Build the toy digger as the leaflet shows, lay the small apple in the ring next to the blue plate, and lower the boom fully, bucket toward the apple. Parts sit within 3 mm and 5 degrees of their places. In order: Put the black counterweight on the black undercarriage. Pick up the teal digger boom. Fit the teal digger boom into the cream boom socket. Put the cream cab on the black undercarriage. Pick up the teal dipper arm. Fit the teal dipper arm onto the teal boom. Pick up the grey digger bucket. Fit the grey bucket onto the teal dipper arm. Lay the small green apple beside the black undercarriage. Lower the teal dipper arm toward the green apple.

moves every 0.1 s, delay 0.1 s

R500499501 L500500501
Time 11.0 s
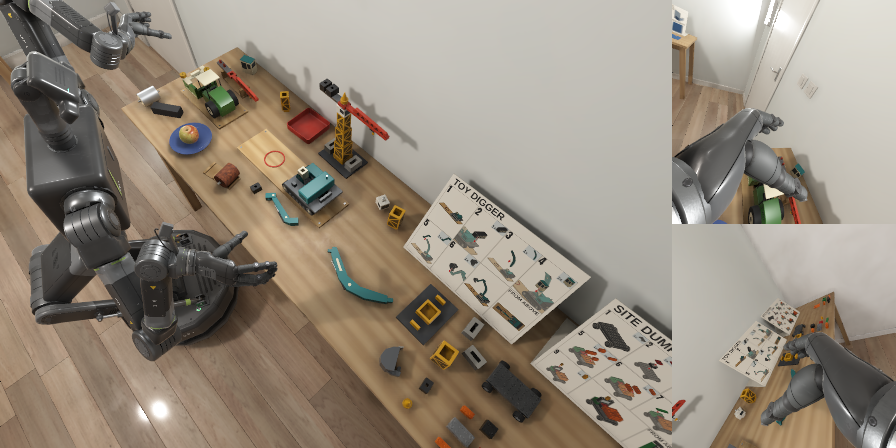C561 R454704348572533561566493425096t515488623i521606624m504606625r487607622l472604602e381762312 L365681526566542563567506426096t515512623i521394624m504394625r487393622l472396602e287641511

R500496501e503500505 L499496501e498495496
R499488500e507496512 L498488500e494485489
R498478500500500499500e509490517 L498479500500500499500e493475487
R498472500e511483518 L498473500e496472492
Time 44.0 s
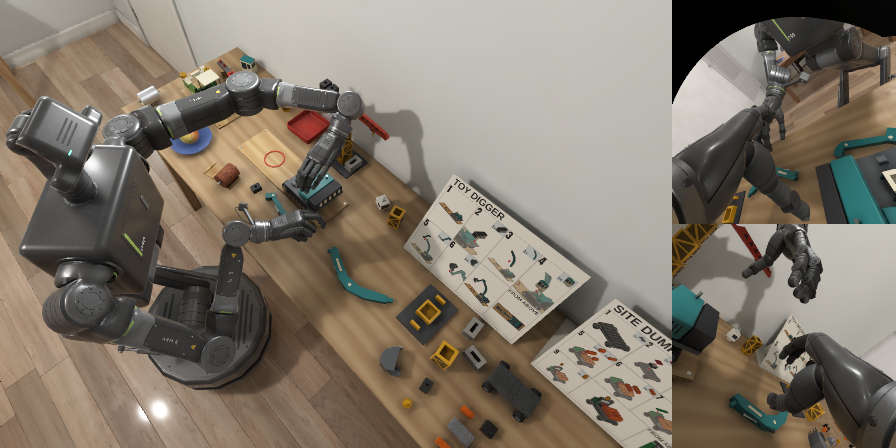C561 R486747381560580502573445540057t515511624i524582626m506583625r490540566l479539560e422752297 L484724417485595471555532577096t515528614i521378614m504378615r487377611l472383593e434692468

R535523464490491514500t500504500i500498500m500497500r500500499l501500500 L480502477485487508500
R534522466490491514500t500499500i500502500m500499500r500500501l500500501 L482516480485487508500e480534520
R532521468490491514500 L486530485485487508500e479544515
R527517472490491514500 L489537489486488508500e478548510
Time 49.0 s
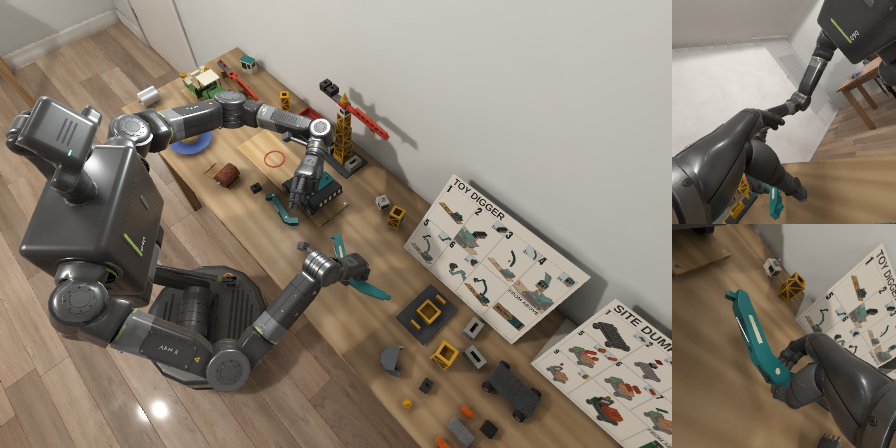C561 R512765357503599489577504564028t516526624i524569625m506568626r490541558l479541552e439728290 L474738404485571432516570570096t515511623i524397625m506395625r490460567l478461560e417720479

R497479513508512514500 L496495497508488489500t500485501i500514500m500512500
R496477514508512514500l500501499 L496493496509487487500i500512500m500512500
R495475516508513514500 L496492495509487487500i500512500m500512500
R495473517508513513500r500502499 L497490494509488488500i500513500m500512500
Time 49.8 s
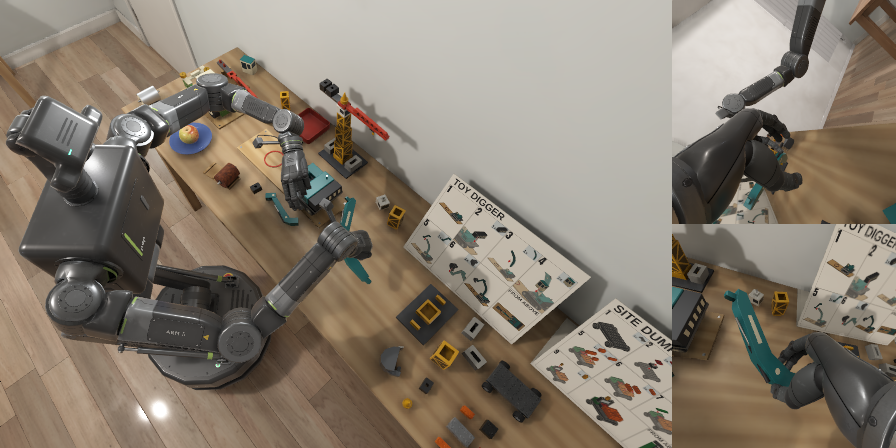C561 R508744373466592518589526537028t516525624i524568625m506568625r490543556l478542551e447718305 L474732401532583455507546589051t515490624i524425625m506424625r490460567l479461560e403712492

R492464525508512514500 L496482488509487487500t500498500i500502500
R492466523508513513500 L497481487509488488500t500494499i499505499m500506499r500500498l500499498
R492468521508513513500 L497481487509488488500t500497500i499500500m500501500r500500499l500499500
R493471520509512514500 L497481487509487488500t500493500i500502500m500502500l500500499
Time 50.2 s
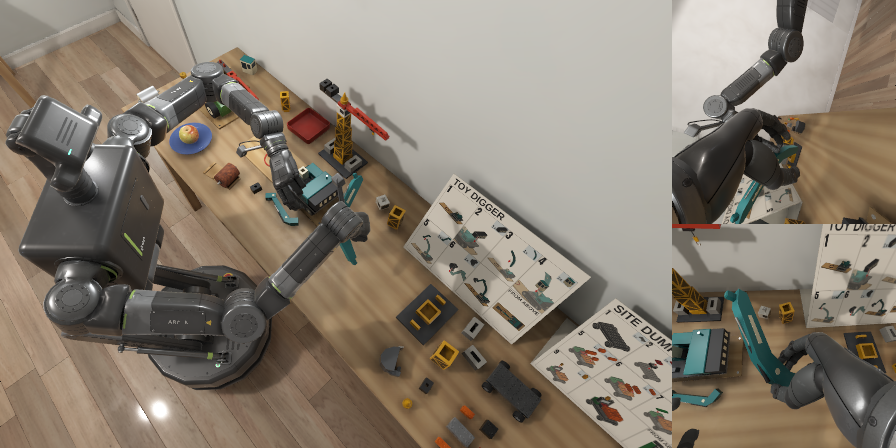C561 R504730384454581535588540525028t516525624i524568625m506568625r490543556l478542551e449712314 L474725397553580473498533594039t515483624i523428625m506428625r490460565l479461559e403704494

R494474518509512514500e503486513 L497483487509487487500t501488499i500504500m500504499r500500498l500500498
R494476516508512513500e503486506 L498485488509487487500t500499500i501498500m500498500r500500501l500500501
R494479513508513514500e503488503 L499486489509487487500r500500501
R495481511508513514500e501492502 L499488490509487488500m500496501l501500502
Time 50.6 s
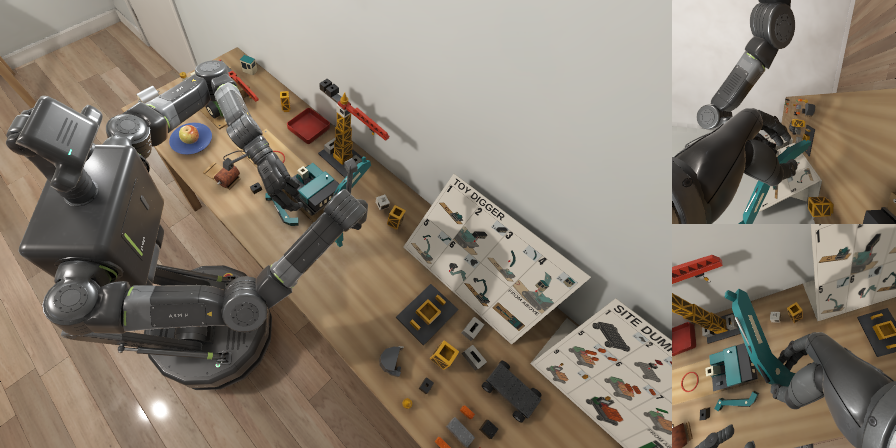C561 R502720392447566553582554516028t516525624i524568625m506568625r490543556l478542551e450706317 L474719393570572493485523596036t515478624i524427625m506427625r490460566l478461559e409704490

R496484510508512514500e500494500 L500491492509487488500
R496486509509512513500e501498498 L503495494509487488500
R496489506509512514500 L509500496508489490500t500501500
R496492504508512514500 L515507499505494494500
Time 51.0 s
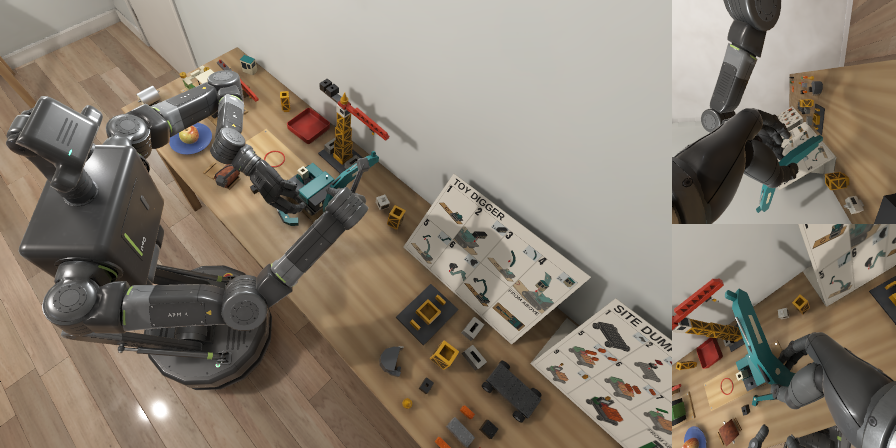C561 R501714397446548569573568509028t516525624i524568625m506568625r490543556l478542551e450706317 L476717392579559514472515595040t515480624i524425625m506426625r490460566l479461560e418707483

R496494502508512514500 L514509501502497497500
R497496502508513513500 L507505501
R498499500507510511500
R498498499
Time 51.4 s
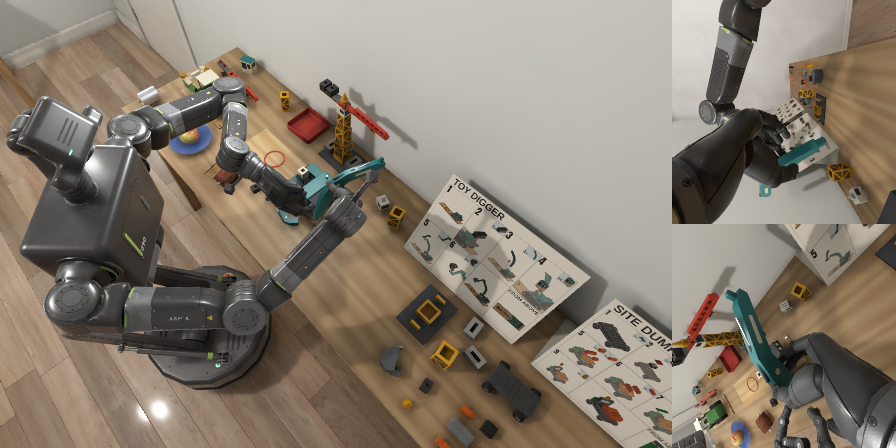C561 R500712398452530582560580506028t516525624i524568625m506568625r490543556l478542551e449711315 L480719393580557517470515594040t515481624i524425625m506426625r490460566l479461560e419709482

hold
hold
hold
B500499500
B497494500
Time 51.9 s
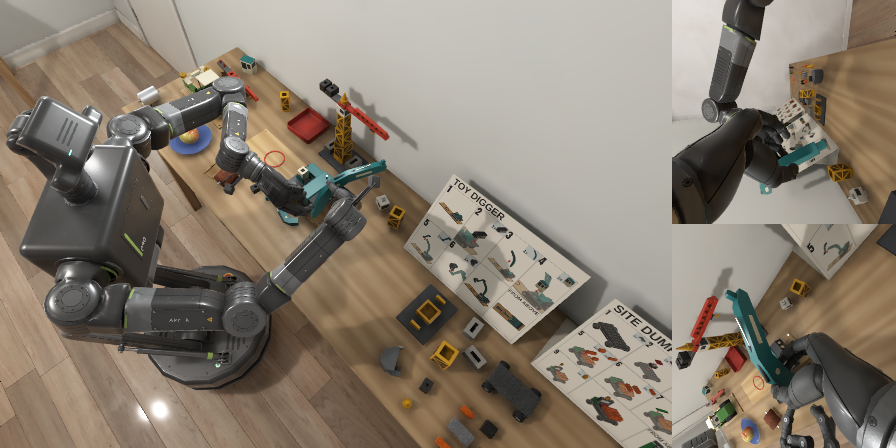C561 R500712398452529583559580507028t516525624i524568625m506568625r490543556l478542551e449711315 L480719393580557517470515594040t515481624i524425625m506426625r490460566l479461560e419709482

B491483500
L498498497 B484470500
B478459500
B474450500
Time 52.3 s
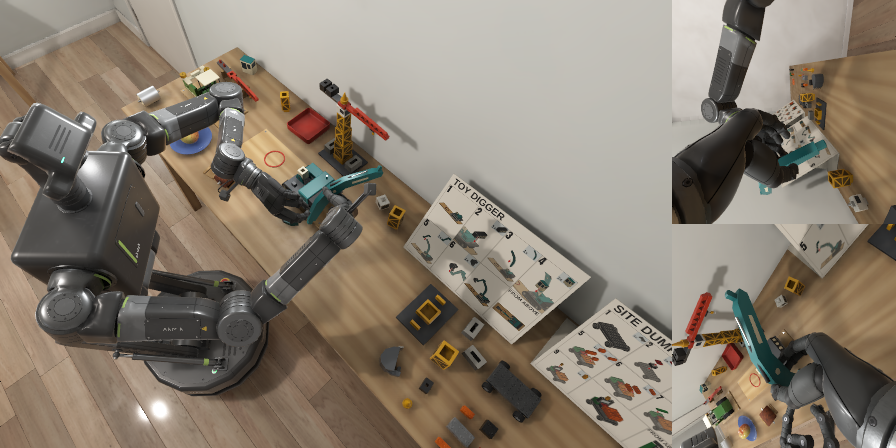C561 R495712388452529583559580506028t516525624i524568625m506568625r490543556l478542551e443712304 L475719382580557517470515594040t515481624i524425625m506426625r490460566l479461560e414709470

R498499497 B471445500
B470442500
B469443500
B471446500
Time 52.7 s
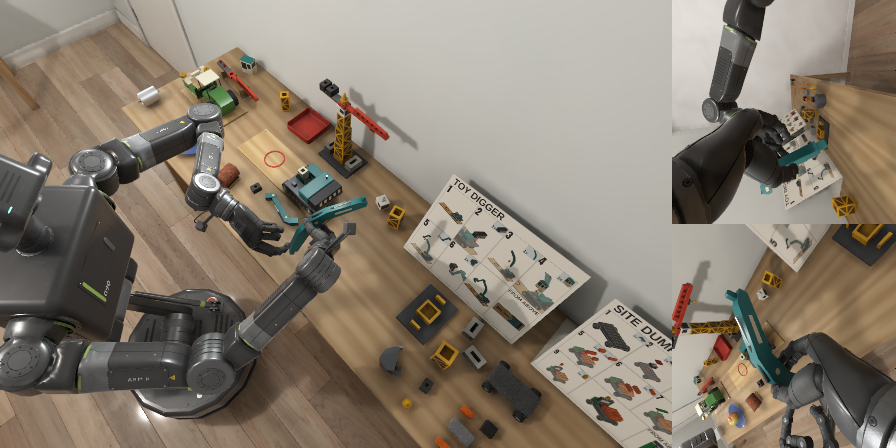C561 R483712364452529583559580507028t516525624i524568625m506568625r490543556l478542551e432712281 L463719358580557517470514594040t515481624i524425625m506426625r490460566l479461560e402709447

B475453500
B480461500
B486473500
B493486500
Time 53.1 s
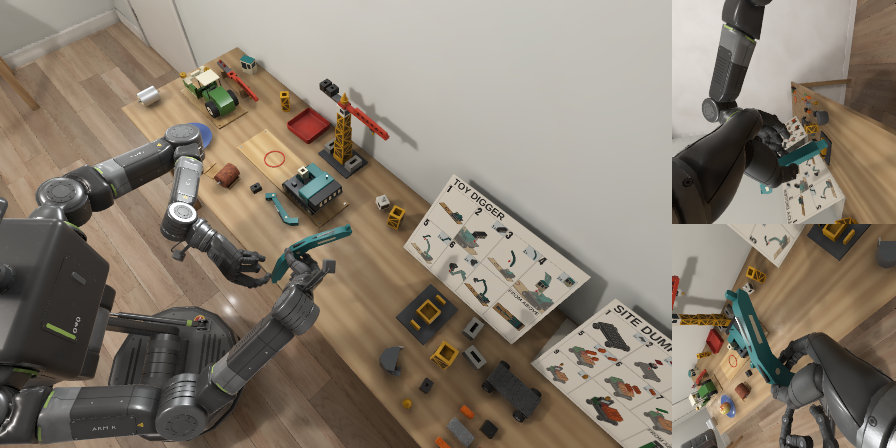C561 R474711346452528583559580507028t516525624i524568625m506568625r490543556l478542551e424711264 L454719340580557517470514594040t515481624i524425625m506426625r490460566l479461560e394709431

hold
hold
hold
hold
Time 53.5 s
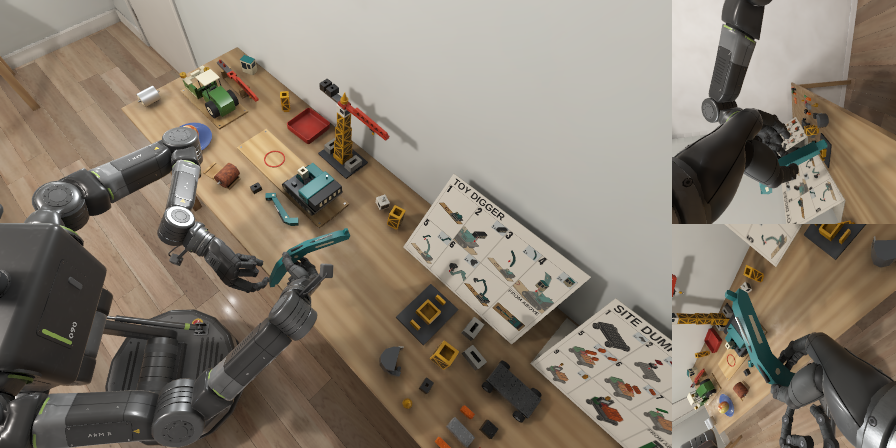C561 R475712347452529583559580506028t516525624i524568625m506568625r490543556l478542551e423711263 L455719341580557517470515594040t515481624i524425625m506426625r490460566l479461560e393709430

hold
R498498497 L506503499500500502500
L515510503500500505500
L521515506
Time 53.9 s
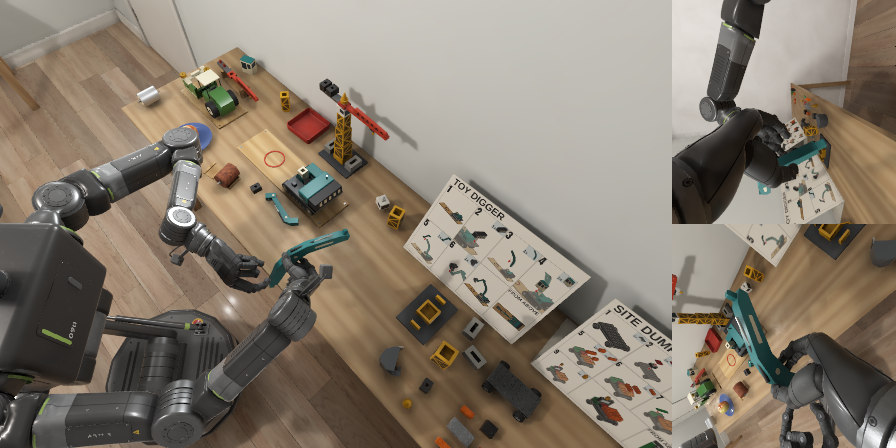C561 R474712346452529583559580507028t516525624i524568625m506568625r490543556l478542551e423712263 L457721341578560517469513594040t515481624i524425625m506426625r490460566l479461560e393709430

L520514505
L512509502
hold
hold
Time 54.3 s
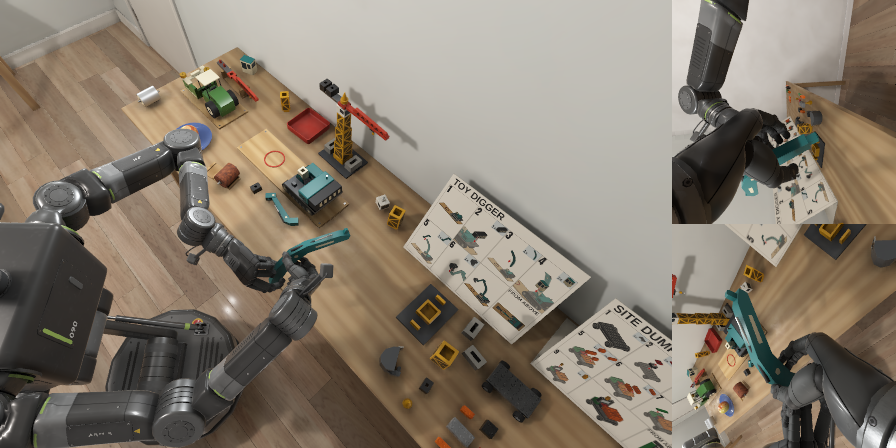C561 R474712346452529583559580507028t516525624i524568625m506568625r490543556l478542551e423712263 L463725343578561517469513594040t515481624i524425625m506426625r490460566l479461560e393711429

Lt500498500i500502500m500503500
Lt500492500i500508500m500508500
Lt500488500i500511500m500512500
Lt500489500i500511500m500512500
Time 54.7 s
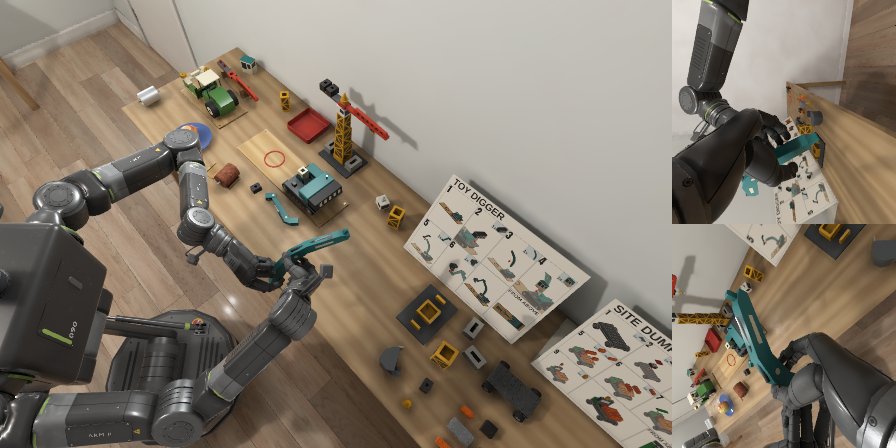C561 R474712346452529583559580507028t516525624i524568625m506568625r490543556l478542551e423712263 L463725342578561517469513594027t515474624i524432625m506433625r490460566l479461560e393711429

L499499499t500490500i499511500m500511500
Lt500495500i499505500m500505500
Lt500503500i500505500m500500499
Rm499491497 Lt501492498i499502499m500505498r500500499l500500499
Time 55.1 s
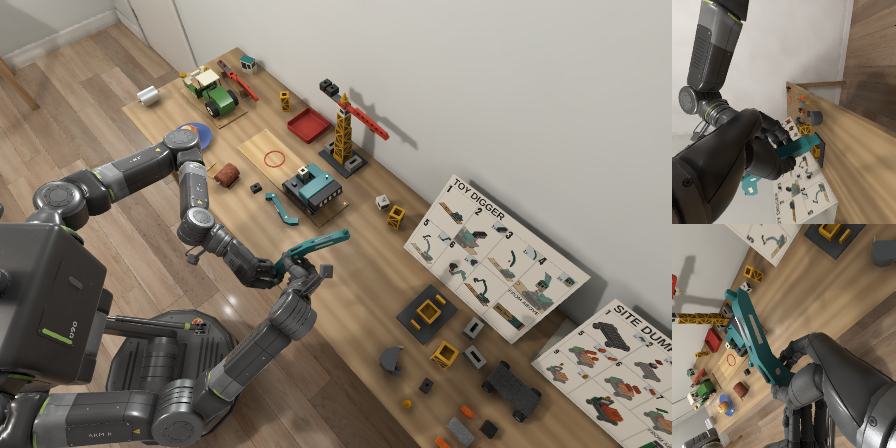C561 R474712346452529583559580507028t516526624i524568625m506568625r490543556l478542551e423712263 L463725342578561517469513594015t515470625i524440626m507439626r490460566l479461560e393711429

Lt502484495i499506498m499508496r500500497l500500497
Lt502476492i498508497m499511496
Lt502478492i499509496m499511495r500500497
Li498510496m499512495r500500497l501499498
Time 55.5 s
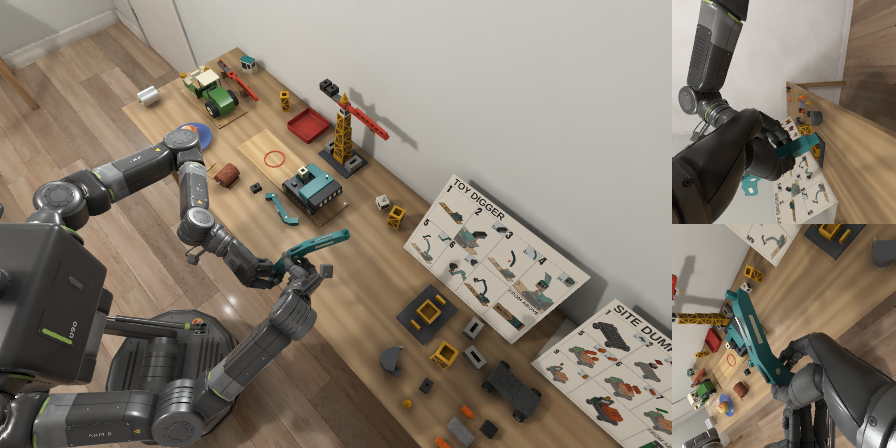C561 R474712346452529583559580507028t515526624i524568625m506568625r490543556l478542551e423712263 L463725342578561517469513594013t515468624i524440625m506440626r490460563l479461557e393711429

Ll501499498
Lr500500497l501499498
Li499510497m500512495r500500497l500500498
hold
Lr500499497l500500498
hold
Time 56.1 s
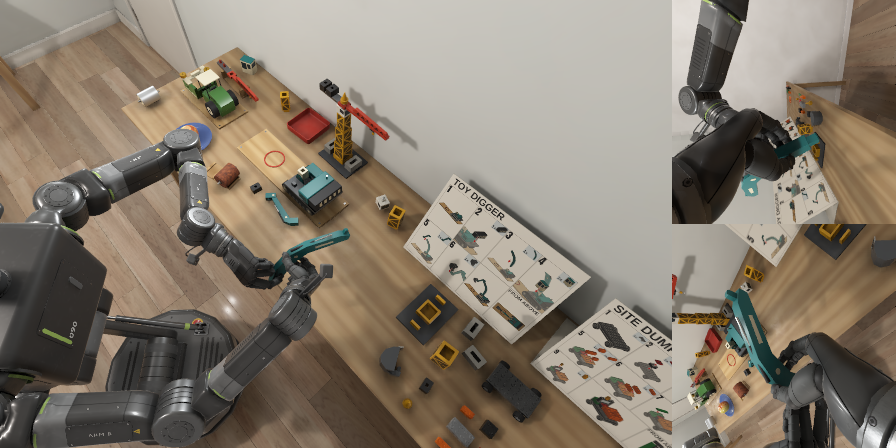C561 R474712346452529583559580507028t515526624i524568625m506568625r490543556l478542551e423712263 L463725342578561517469513594012t515468624i524440625m507440626r490459558l479460553e393711429

Rt500507498i499497499m500495498
Rt499500500i500499500m500499500 Lr500499499l500499498
Rt500499500i500501500m500501500
Rt500499500i500502500m500502500
Rt500498500i500503500m500502500 Lr499499499
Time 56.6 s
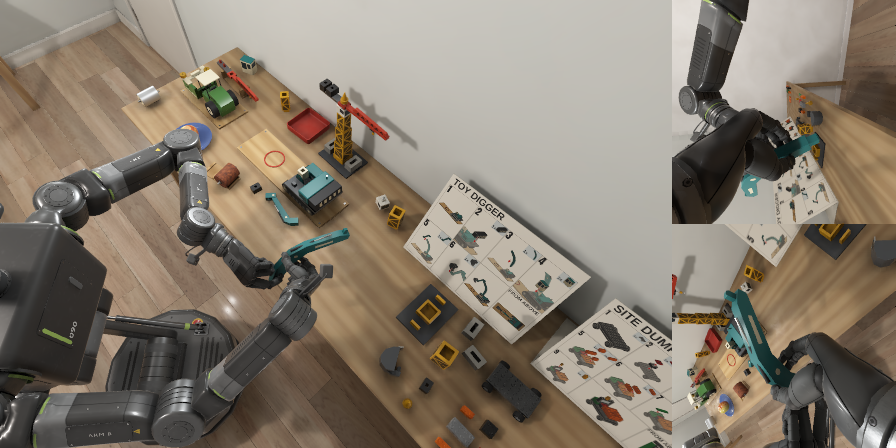C561 R474712346452529583559580507031t515524624i524570626m506570626r490543556l478542551e423712263 L463725342578561517469513594012t515468624i524440625m507440626r490458557l478459551e393711429

Rt500497500i500503500m500503500
Rt500492500i500508500m500508500r500498504l501498502
Rt500490500i500510500m500510500r500499504l501497503
Rr500498507l500498505
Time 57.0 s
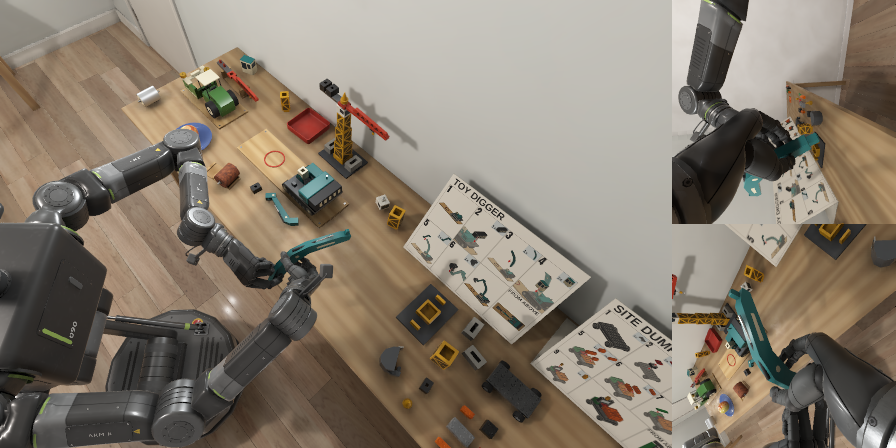C561 R474712346452529583559580507045t515517624i524578626m506577626r490541559l479540553e423712263 L463725343578561517469513594012t515468624i524440625m507440626r490458556l478459551e393711429

Ri500504500
Rr500500504l500500503
Rr500500502
R502497494r500500502l501500502
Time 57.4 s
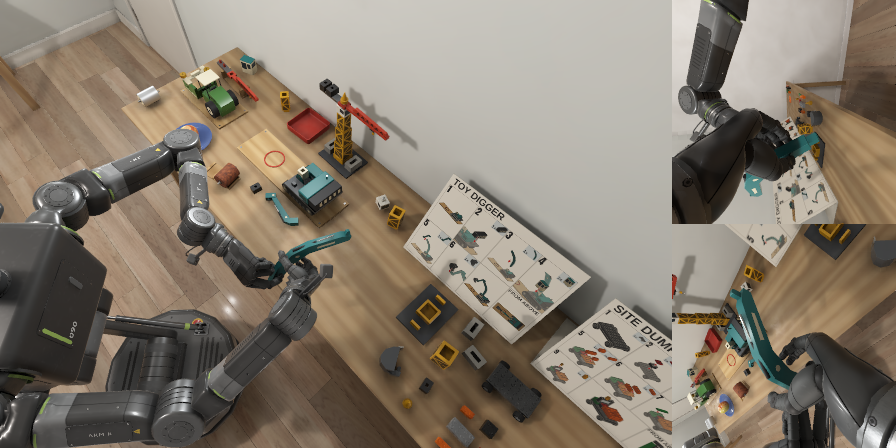C561 R474712346452529583559580507054t515513624i524582626m506581626r490541564l478539557e423712263 L463725343578561517469513594012t515468624i524440625m507440626r490458556l478459551e393711429

R507494484
R512491476r500500502l501500502
R514490474r500499501
R508492473l500500501 L499498499500496498500
